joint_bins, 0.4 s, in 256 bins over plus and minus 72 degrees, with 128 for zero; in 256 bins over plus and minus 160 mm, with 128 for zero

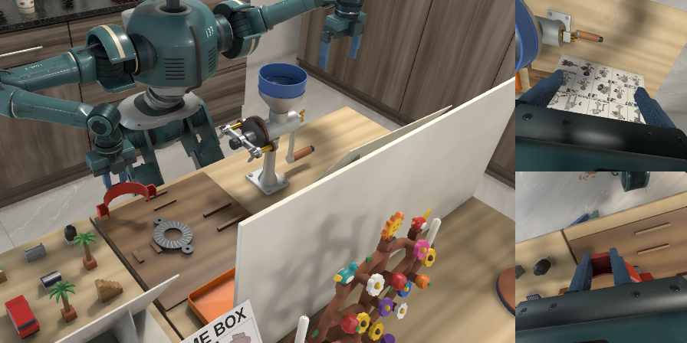R joints 79 93 -84 136 -92 85 -134, 282 -342 876, -2 3 -100, 4 100 3, 27. L joints 128 47 -97 88 116 -111 44, 440 265 1150, 0 0 -100, 0 100 0, 110. Torso joints 330. Base. Camera 1192 -697 1682, -58 54 -62, 64 77 7

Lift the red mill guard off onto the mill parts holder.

116 126 118 126 109 114 127 49 128 128 128 128 128 128 128 255 128 128 128 128
